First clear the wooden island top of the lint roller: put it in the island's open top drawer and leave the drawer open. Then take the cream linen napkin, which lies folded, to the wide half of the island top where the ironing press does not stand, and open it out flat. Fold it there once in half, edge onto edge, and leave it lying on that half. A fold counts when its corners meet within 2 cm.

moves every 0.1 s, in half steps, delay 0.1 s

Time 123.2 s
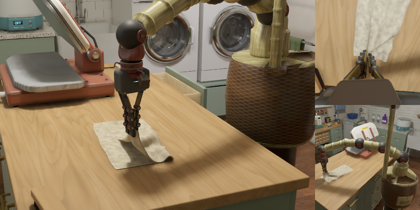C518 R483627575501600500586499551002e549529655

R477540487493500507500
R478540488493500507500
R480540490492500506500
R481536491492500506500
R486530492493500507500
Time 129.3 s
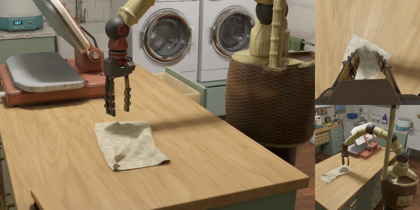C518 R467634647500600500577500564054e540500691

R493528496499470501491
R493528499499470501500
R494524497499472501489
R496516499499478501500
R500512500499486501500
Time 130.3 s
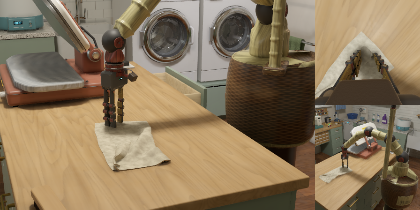C518 R464643646500600499554501584043e536508689

R503500500
R503504500
R503506500
R504508501
R503508503
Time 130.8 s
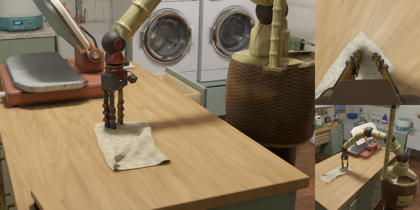C518 R464645646500600499554501584043e536509689

R504496501
hold
hold
hold
R503496503
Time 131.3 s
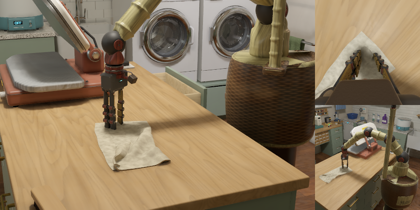C518 R464645646500600499554501584043e536509689

hold
R503496503499500501490
R503498503500500503490
R503500503501500501490
R503502500500500500500
R503500500500500500490
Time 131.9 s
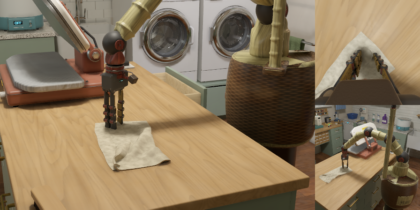C518 R464645646499600500554501584038e536509689

R503500500500500500490
R504500501500500500490
R503500503499500501490
R503500503499500501490
R504500501500500500490
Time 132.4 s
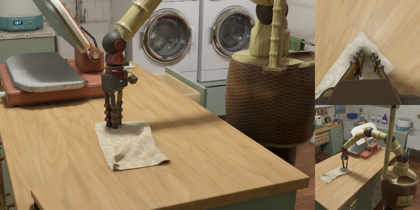C518 R464645646499600499554501584023e536509689

R503500500500500500490
R503500500500500500490
R504500501500500500490
R504500501500500500490
R504498501500500500492
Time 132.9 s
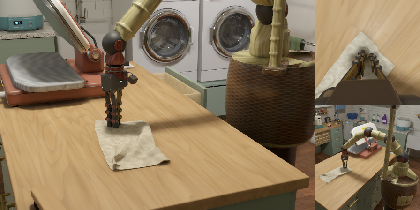C518 R464646646499600499554501584013e536509689

R504498501500500500493
R503498503500500500493
hold
R501496501499500501495
R503496500
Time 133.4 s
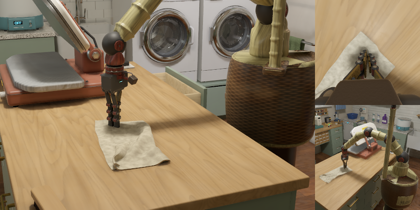C518 R464646646499600499554501584002e536509689

hold
hold
R499486501500510500500
R496476502500520500500
R492468503500528500500
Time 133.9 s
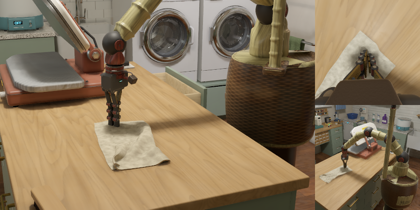C518 R464645646499600499558501581001e536509689

R493468505501530499500
R492468503501532499500
R492468500500530500500
R493474502500526500500
R496478502500520500500
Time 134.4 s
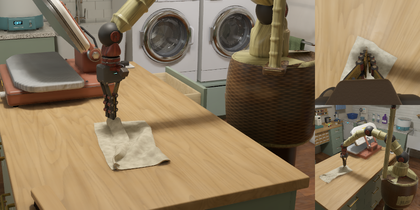C518 R461637646499600500577501564001e536506690

R500486503
R501492501500504500500
hold
hold
R496494504500514500500
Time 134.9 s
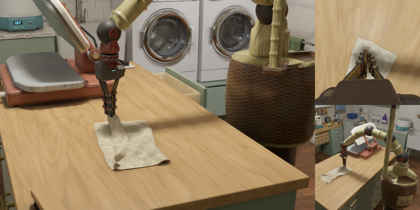C518 R460636646500600500582500558001e536506690

R489492509500528500500
R485490511500534500500
R485490511500536500500
R483490509500536500500
R483490509499536501500
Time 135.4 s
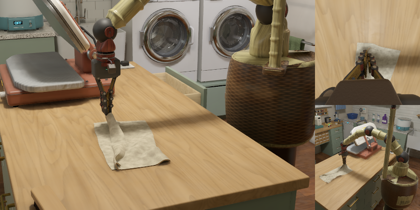C518 R457635648500600500594500535001e535507691

R485492508499536501500
R486496509500536500500
R485500511500536500500
R484506512500536500500
R482508511499536501500
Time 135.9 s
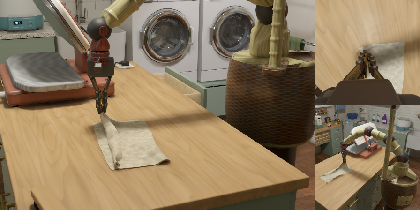C518 R452635650500600500600500504001e532509692

R482512511499536501500
R485512508500534500500
R488510508500528500500
R495506506501516501500
R500500503500506503500
